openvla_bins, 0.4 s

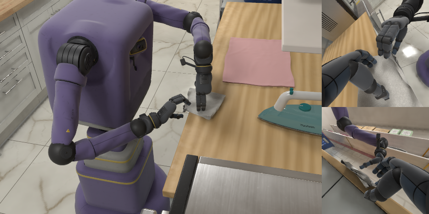R 89 7 1338, 85 9 52, 35 -84 -42, 49, tips 17 8 106, 26 73 106, 7 73 106. L 157 -31 1351, 8 61 79, -1 -79 62, 75, tips 17 5 106, 26 -86 107, 7 -86 107. Camera 1730, -6 -79 -61

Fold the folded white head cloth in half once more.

131 129 131 128 126 127 169 128 126 128 128 130 128 128 130 128 132 109 123 128 128 128 233 128 128 128 128 128 128 128 128 128
